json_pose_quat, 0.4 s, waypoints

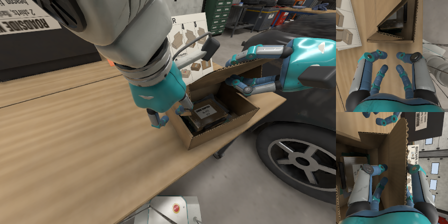R 386 -146 1025, 56 73 -40, 80 -34 50, 32, tips 0 -22 123, 22 0 123, 0 23 123, -23 0 123. L 329 -1 967, 34 -19 -92, -37 -93 6, 31, tips 0 22 123, 23 0 123, 0 -22 123, -23 0 123. Base. Head 0 48. Camera 155 0 1148, 67 0 -74, 0 -100 0
{"right": {"position": [0.386, -0.146, 1.025], "rotation": [0.091, -0.614, -0.567, -0.541], "gripper": 0.032, "thumb": [0.000, -0.022, 0.123], "index": [0.022, 0.000, 0.123], "middle": [0.000, 0.023, 0.123], "ring": [-0.023, 0.000, 0.123]}, "left": {"position": [0.329, -0.001, 0.967], "rotation": [0.065, 0.963, -0.180, 0.188], "gripper": 0.031, "thumb": [0.000, 0.022, 0.123], "index": [0.023, 0.000, 0.123], "middle": [0.000, -0.022, 0.123], "ring": [-0.023, 0.000, 0.123]}, "base": [0.000, 0.000, 0.000], "head": [-0.001, 0.838]}

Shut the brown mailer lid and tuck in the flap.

{"right": {"position": [0.389, -0.146, 1.025], "rotation": [0.050, -0.529, -0.538, -0.654], "gripper": 0.031, "index": [0.022, 0.000, 0.122], "middle": [0.000, 0.022, 0.123]}, "left": {"position": [0.371, 0.023, 0.987], "rotation": [0.160, 0.970, -0.163, 0.081], "thumb": [0.000, 0.023, 0.123], "index": [0.024, 0.000, 0.123], "middle": [0.000, -0.023, 0.123]}}
